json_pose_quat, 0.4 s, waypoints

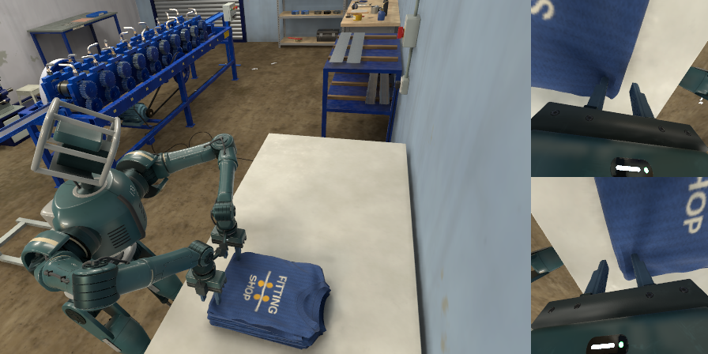R 411 -85 889, -1 0 -100, 100 -1 -1, 41. L 416 96 889, 0 0 -100, -100 1 0, 38. Base. Camera 812 -659 1817, -25 77 -58, 96 26 -7
{"right": {"position": [0.411, -0.085, 0.889], "rotation": [0.004, -0.711, -0.703, 0.005], "gripper": 0.041}, "left": {"position": [0.416, 0.096, 0.889], "rotation": [0.001, 0.704, -0.710, -0.002], "gripper": 0.038}, "base": [0.000, 0.000, 0.000]}

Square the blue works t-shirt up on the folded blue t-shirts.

{"right": {"position": [0.399, -0.085, 0.896], "rotation": [0.012, -0.711, -0.703, 0.009]}, "left": {"position": [0.405, 0.096, 0.895], "rotation": [0.009, 0.704, -0.710, -0.008]}}
